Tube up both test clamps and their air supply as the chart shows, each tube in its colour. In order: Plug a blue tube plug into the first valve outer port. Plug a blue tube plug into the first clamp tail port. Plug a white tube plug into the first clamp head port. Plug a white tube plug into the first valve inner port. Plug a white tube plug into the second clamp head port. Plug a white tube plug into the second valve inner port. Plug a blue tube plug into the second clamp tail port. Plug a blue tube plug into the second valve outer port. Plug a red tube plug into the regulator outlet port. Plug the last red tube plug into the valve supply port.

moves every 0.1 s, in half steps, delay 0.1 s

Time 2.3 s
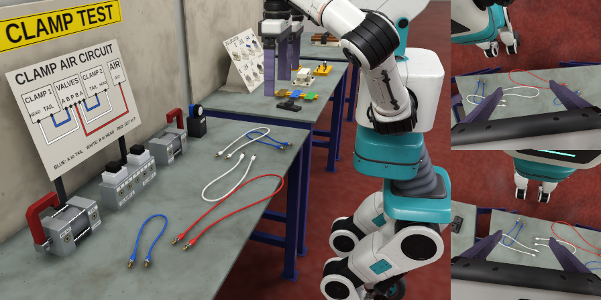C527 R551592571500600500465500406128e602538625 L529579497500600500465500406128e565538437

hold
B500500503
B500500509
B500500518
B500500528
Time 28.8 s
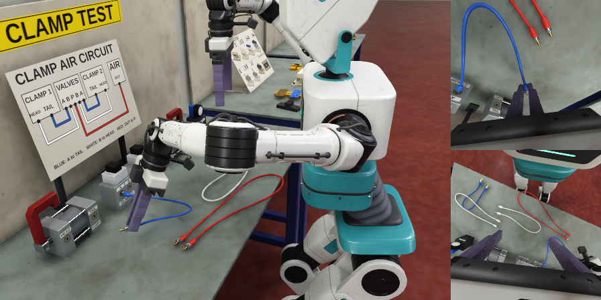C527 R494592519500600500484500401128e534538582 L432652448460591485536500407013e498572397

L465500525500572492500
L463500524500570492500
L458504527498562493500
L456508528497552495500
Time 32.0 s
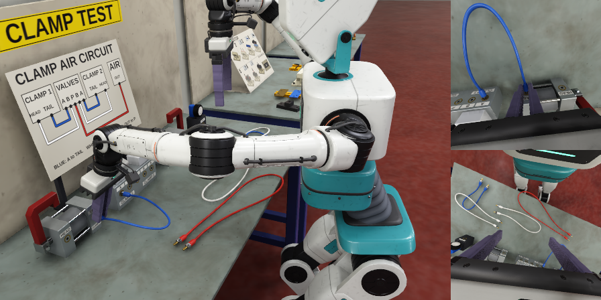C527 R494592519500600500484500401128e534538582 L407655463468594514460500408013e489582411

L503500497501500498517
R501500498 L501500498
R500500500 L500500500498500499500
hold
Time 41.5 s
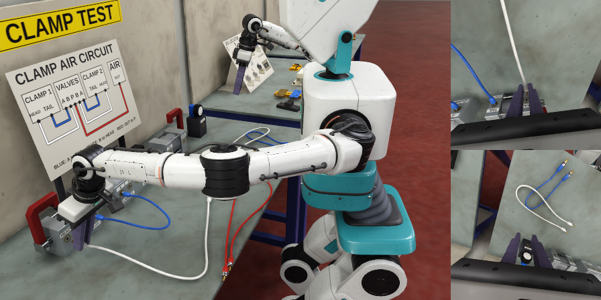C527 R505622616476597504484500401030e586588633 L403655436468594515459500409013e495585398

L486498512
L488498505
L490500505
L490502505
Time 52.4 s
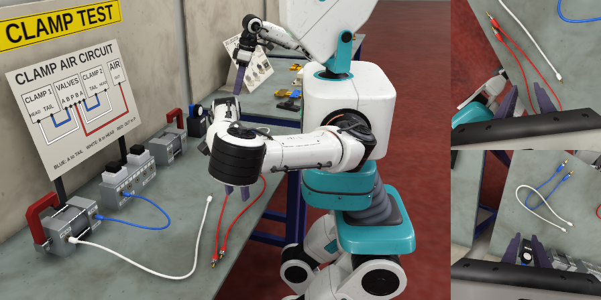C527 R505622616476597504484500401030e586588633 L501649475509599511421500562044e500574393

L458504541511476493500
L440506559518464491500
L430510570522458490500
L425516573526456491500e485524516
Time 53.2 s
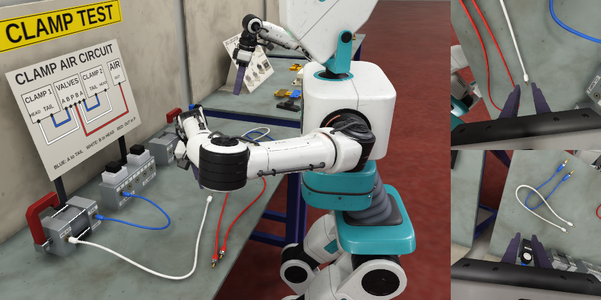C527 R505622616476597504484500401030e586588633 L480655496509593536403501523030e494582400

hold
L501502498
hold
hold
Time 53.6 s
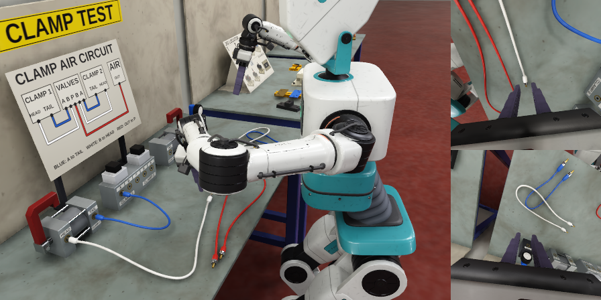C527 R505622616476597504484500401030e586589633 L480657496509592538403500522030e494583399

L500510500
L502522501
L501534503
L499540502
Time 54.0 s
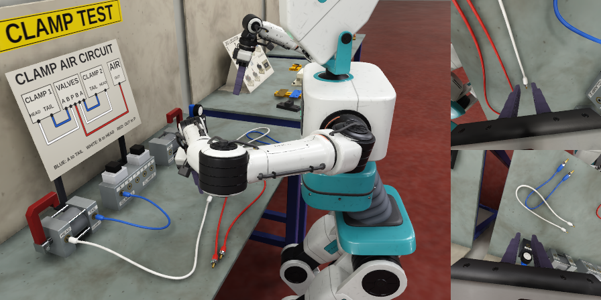C527 R505622616476597504484500401030e586589633 L480659496509592538403500522030e494584399

L500532500
L500520500
L500510500
hold
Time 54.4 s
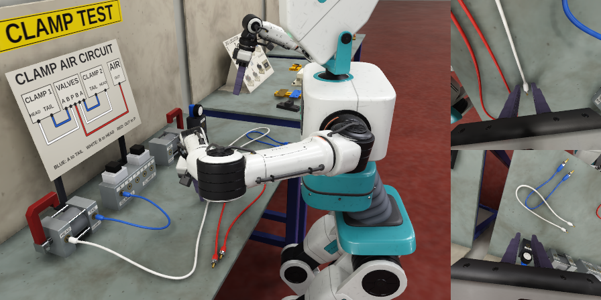C527 R505622616476597504484500401030e586589633 L480666496509592538403500522030e493587400

hold
L500502500500500500470
hold
hold
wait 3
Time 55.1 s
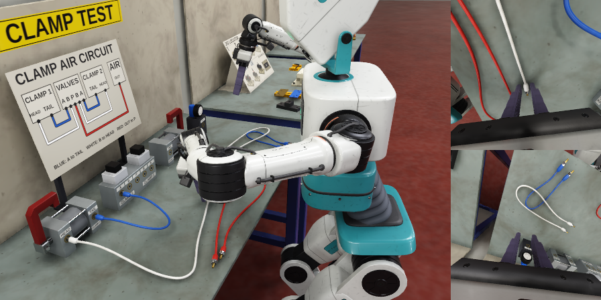C527 R505622616476597504484500401030e586589633 L480666496509592538403500523014e493587400

hold
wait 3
L498476499
L494450500500496500500
L475440499500476500500e508464494
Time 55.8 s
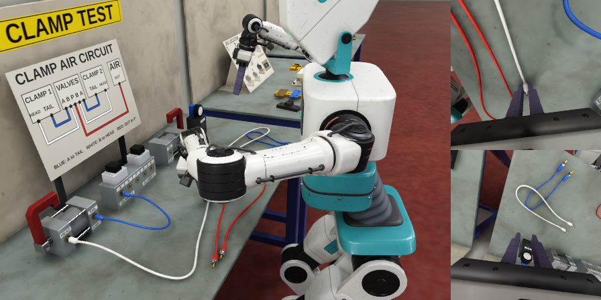C527 R505622616476597504484500401030e586589633 L480664496509592538403500522013e493587400

L453448496498456499500
L437464493498442499500
L431482493498436499500
L426492494500434500500
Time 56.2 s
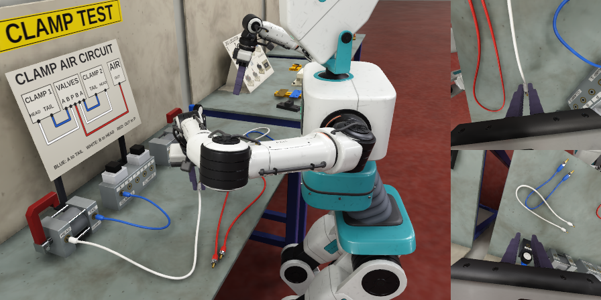C527 R505622616476597504484500401030e586588633 L471653495498593538400500494013e495580399

L426496494497434501500e493476521
L426496494497432501500e491474531
L428498495498432499500e489478536
L426500494500434500500e487484542
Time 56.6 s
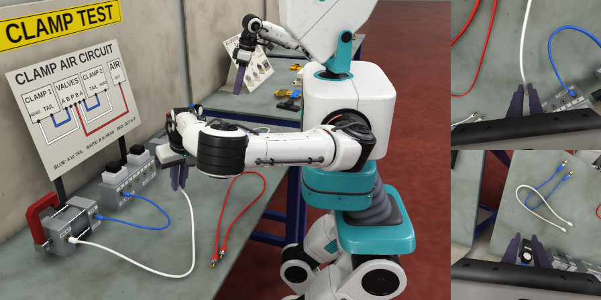C527 R505622616476597504484500401030e586588633 L455652494480593531416500446013e493576404

L424500495500436500500
L425502500500444500500
L429508505498456499500
L445512510500474500500
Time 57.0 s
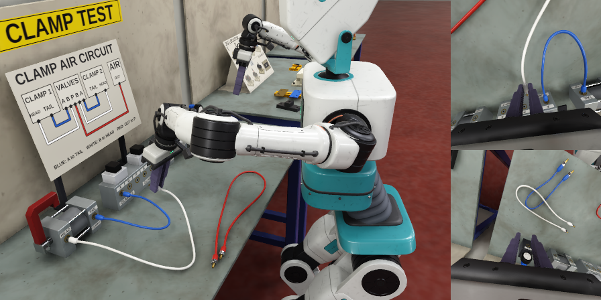C527 R505622616476597504484500401030e586588633 L439652493470593518449501414013e490574414

L462512513
L481508509
L495502503499500502500
hold
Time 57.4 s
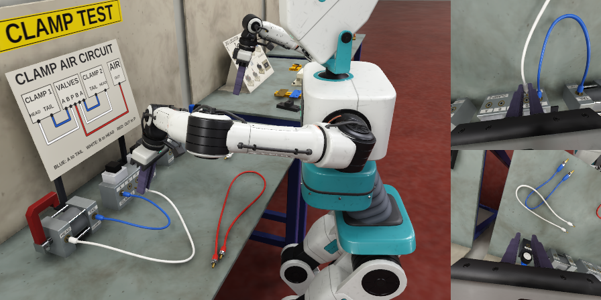C527 R505622616476597504484500401030e586588633 L430655495468594515460501409013e487576421

hold
L491502508
L485504516
L485504516
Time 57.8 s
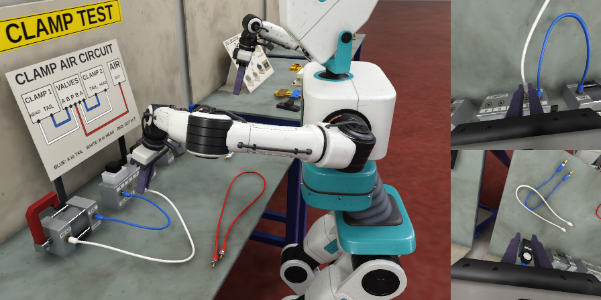C527 R505622616476597504484500401030e586588633 L429655496467593514460500408013e487576422

L486502510
L488500505
L490500505e499496510
L490498505
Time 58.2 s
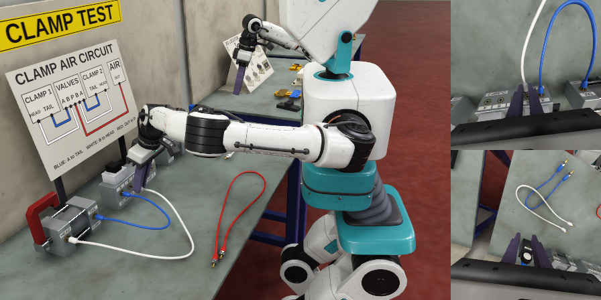C527 R505622616476597504484500401030e586588633 L426655498468594514460500408013e486578425

L487498507
L483500507
L481498509
L479498508
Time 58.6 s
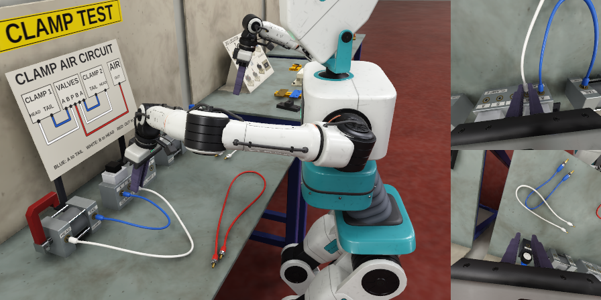C527 R505622616476597504484500401030e586588633 L424656499468594514460500408013e486578428

L476498511
L476498509
hold
hold
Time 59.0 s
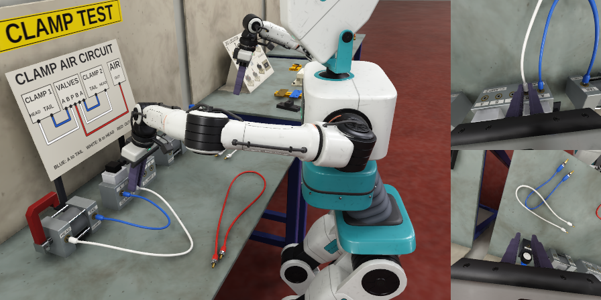C527 R505622616476597504484500401030e586588633 L423655500470594513460500408013e485579430

L495498503
L505498497
hold
L505498497
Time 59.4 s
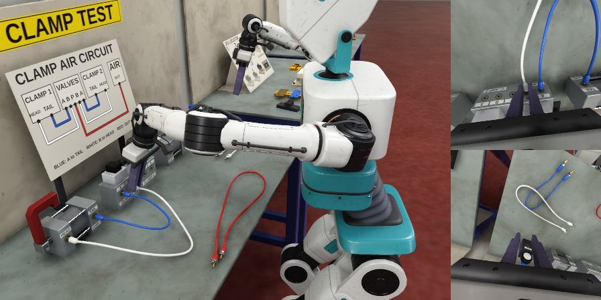C527 R505622616476597504484500401030e586588633 L423656500468594514460500408013e486579429

hold
hold
L503498499500500500517
L502498501
hold
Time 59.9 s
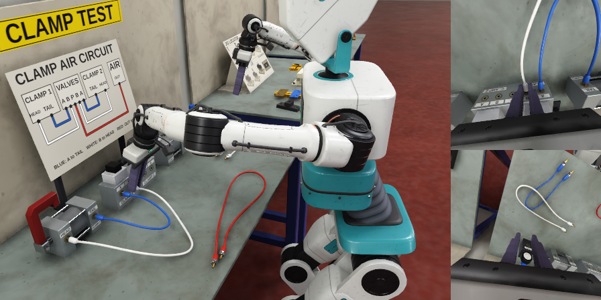C527 R505622616476597504484500401030e586588633 L423656500467593515460500409013e486579428

hold
hold
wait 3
L503472497
L512444489
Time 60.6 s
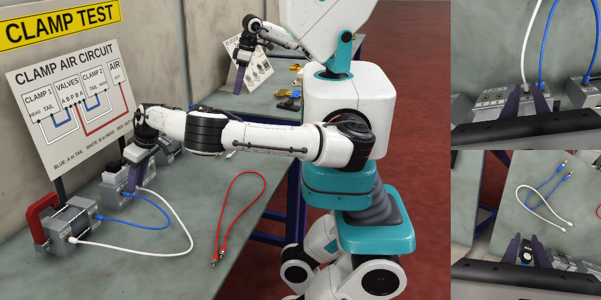C527 R505622616476597504484500401030e586588633 L423655500467593515460500409030e486579428

L527428467499498497500e518454462
L542428440499494496500e528448437
L549440417497490495500
L556454402497488495500
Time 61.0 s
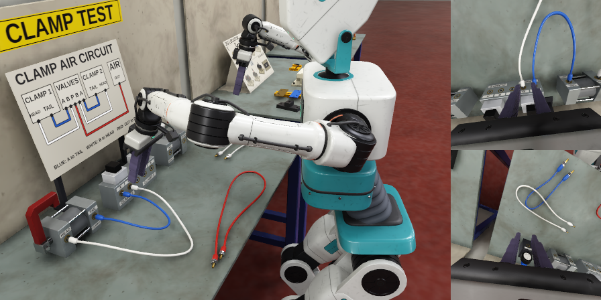C527 R505622616476597504484500401030e586588633 L428641493468594514461500408030e489570420

L557464398498490493500
L557468396498490493500
L558472394498488493500e554492414
L558472394496488492500e559496418
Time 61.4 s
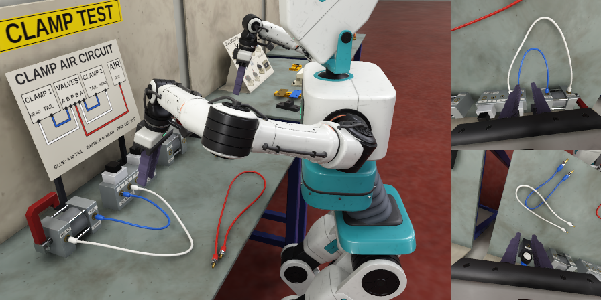C527 R505622616476597504484500401030e586588633 L440632471470595510469500405030e499566400

L558472394496488492500e562506423
L558474394498488493500e565516426
L555476404498488493500e562520435
L548478414498490493500e553520450
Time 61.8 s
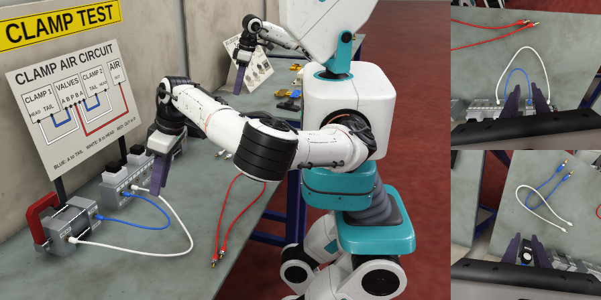C527 R505622616476597504484500401030e586588633 L453626449473596507478500403030e513567382

L535484435498494493500
L524490455497496495500
L512494476
hold
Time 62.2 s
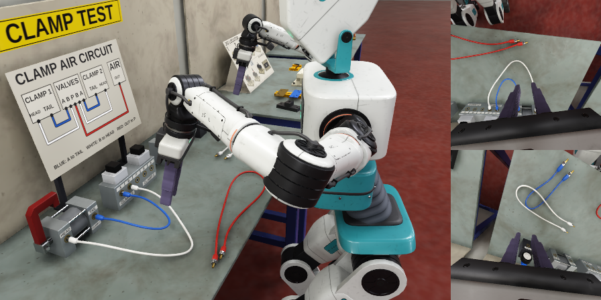C527 R505622616476597504484500401030e586588633 L461622434476597505483501402030e523572373

L500500500
hold
hold
R499500496499500502500
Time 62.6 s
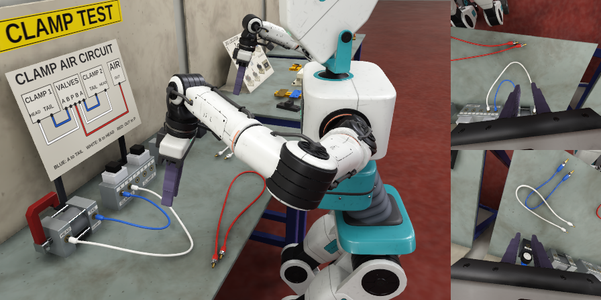C527 R505622616476597504484500401030e586588633 L462622433476597504483500401030e523572373

R496502486495502503500
R491504474489502503500
R487506460482502505500
R486508445475504507500
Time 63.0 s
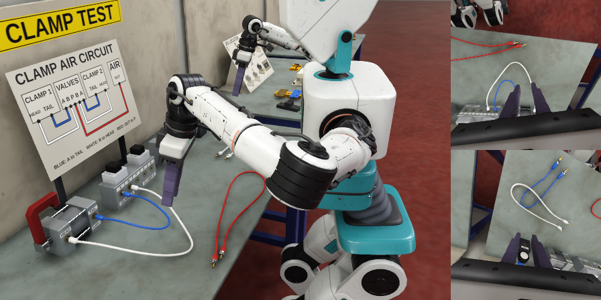C527 R504623612475597499483494402030e587588633 L462622433476597504483500401030e523572373

R483506432469506507500
R483502419462508507500
R483494405455512505500
R484486395446514504500
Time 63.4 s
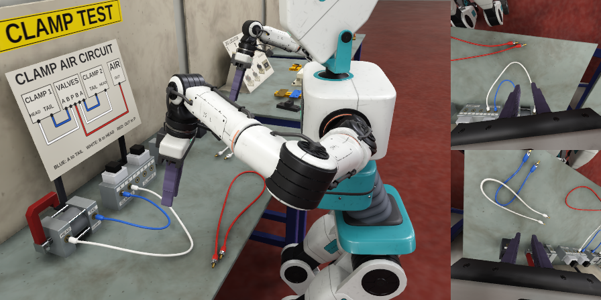C527 R500624596469592476478469408030e587590633 L462622433476597504483500401030e523572373

R484474388441518503500
R486460385434522496500
R487444385425526491500
R486428391419530485500
